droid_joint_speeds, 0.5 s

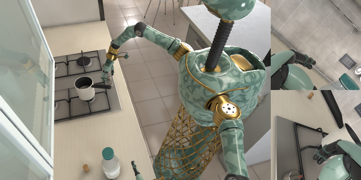R joints 119 36 -21 70 -125 52 57, 429 -366 85, 2 -1 -100, 74 67 1, 54, tips 13 6 105, 18 72 106, 3 73 105. L joints 84 72 51 98 -92 43 86, 470 230 167, 46 -89 0, -89 -46 4, 81, tips 13 11 103, 18 -89 104, 3 -90 106. Torso joints 780. Camera 491 481 910, -17 -64 -75, -97 26 0

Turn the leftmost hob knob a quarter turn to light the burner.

[-0.15, 0.01, 0.04, -0.18, -0.01, 0.09, 0.09, 0.32, 0.000, 0.000, 0.000, 0.000, 0.000, 0.000, 0.000, 0.000, 0.000, 0.00, 0.00, 0.00, 0.00, 0.00, 0.00, 0.00, 0.00, 0.000, 0.000, 0.000, 0.000, 0.000, 0.000, 0.000, 0.000, 0.000, 0.000]
